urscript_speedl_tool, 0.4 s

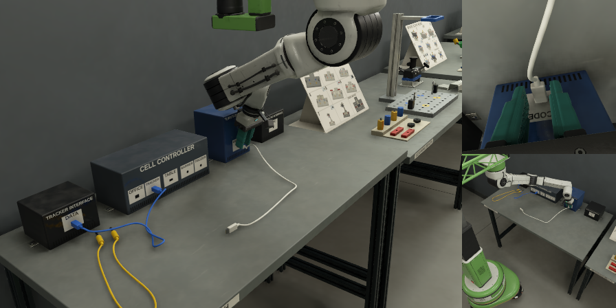R 15 567 1482, -26 94 22, -65 0 -76, 27. Base. Camera 629, -2 38 92, 100 5 0

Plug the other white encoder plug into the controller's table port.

speedl(in_tool([0.082, 0.016, -0.114, -0.04, -0.01, -0.05]), a=5)
rq_move(106)
set_base([0.000, 0.000, 0.000])
